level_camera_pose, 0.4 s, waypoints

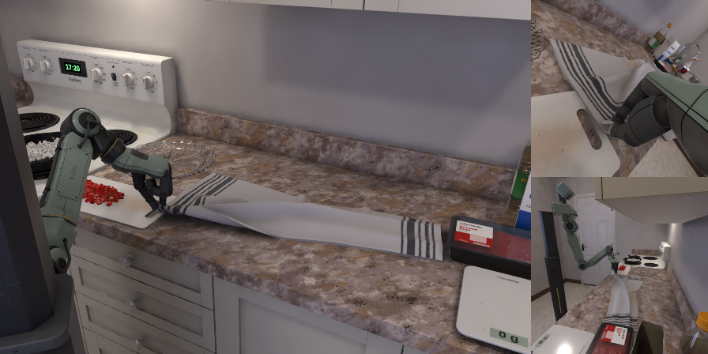R -259 557 1010, 13 99 2, 98 -14 16, 0, tips 17 43 149, 23 62 150, 9 53 78, -14 51 69. Camera 1518, 1 43 90, 100 -1 0
R435639502513599502598486516000t500500500i500500500m500500500r500500500

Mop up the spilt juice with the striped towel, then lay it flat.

Rt504498500i498511499m499499512r500497511
